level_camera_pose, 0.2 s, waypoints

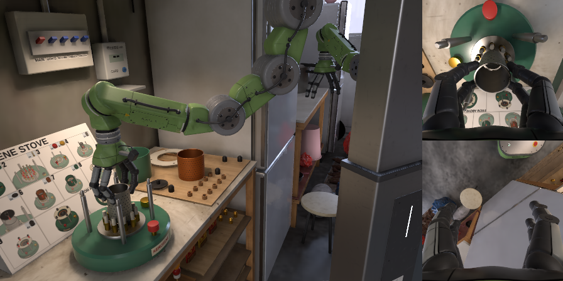R 498 271 1382, 0 100 0, -91 0 -41, 126, tips 18 -74 147, 18 74 147, -18 74 147, -18 -74 147. L -268 391 730, 0 100 0, -52 0 -85, 46, tips 19 31 146, 18 -31 146, -18 -31 146, -18 30 146. Base. Camera 542, -1 33 95, 100 4 0
R625568596500600500409500459126t500500500i500500500m500500500r500500500 L433598433500600500448500415046t500500500i500500500m500500500r500500500 B500500500

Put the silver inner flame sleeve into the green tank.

L433598432500600500448500415032t500487496i501520494m500517495r501483496
